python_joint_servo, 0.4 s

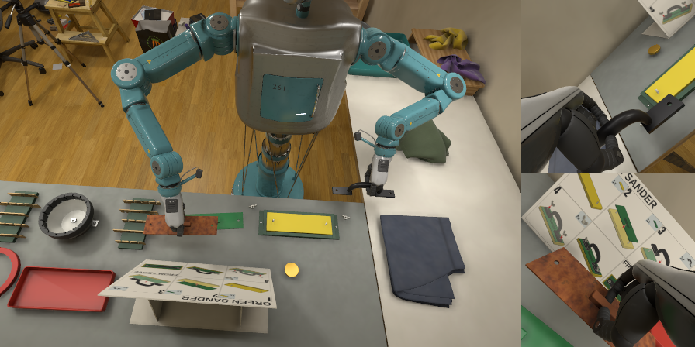R joints 76 59 -94 93 53 -41 45, 546 -327 971, 2 0 -100, 99 11 1, 3, tips 18 33 108, 19 56 109, 6 45 63. L joints 24 71 -41 137 32 -71 62, 379 289 1002, 0 0 -100, -100 0 0, 7, tips 16 -31 107, 18 -60 109, 6 -45 63. Torso joints 410. Base. Camera 876 -113 1857, -52 3 -85, -4 100 6
right.servo_j([1.323, 1.035, -1.635, 1.619, 0.918, -0.715, 0.782])
right.gripper.move(0.003)
right.move_thumb(0.018, 0.033, 0.108)
right.move_index(0.019, 0.056, 0.109)
right.move_middle(0.006, 0.045, 0.063)
left.servo_j([0.418, 1.241, -0.721, 2.387, 0.555, -1.235, 1.085])
left.gripper.move(0.007)
left.move_thumb(0.016, -0.031, 0.107)
left.move_index(0.018, -0.060, 0.109)
left.move_middle(0.006, -0.045, 0.063)
torso.move(0.410)
base.move(0.000, 0.000, 0.000)

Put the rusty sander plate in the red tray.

right.servo_j([1.322, 1.036, -1.635, 1.614, 0.926, -0.710, 0.774])
right.gripper.move(0.000)
right.move_thumb(0.019, 0.050, 0.095)
right.move_index(0.024, 0.034, 0.091)
right.move_middle(0.006, 0.045, 0.062)
left.servo_j([0.423, 1.233, -0.723, 2.387, 0.553, -1.247, 1.083])
left.gripper.move(0.000)
left.move_thumb(0.017, -0.046, 0.098)
left.move_index(0.023, -0.038, 0.094)
base.move(0.025, -0.076, 0.000)
